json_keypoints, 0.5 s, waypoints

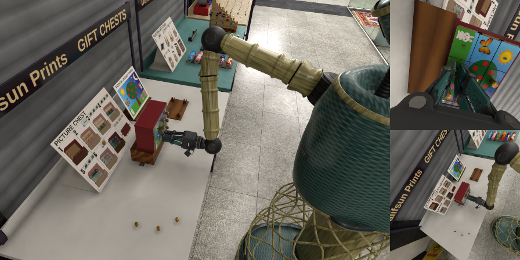R 718 -296 108, 97 -23 0, 0 0 100, 9. Base. Camera 621 647 987, -3 -75 -66, -100 0 5
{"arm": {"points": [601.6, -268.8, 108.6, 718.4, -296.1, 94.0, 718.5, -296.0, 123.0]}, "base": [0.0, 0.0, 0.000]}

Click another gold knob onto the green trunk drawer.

{"arm": {"points": [601.3, -268.8, 108.2, 718.1, -296.0, 98.1, 718.2, -295.9, 118.1]}, "base": [-0.2, 0.0, 0.000]}
